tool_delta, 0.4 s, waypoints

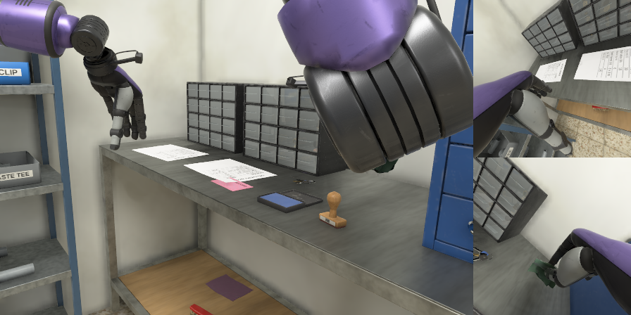R 372 186 965, 27 95 19, 64 -32 70, 0, tips 27 68 216, 29 95 218, 12 80 110, -18 75 98, -39 74 89. L -348 197 1160, 0 100 0, -11 0 -99, 168, tips 26 19 216, 37 -182 218, 7 -183 219, -22 -184 213, -49 -181 180. Camera 1207, 0 22 98, 100 -1 0

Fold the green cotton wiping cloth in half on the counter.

R518491494491507475500t501517494i503484494m500500500r500500500l501500500 L500500500500500500500
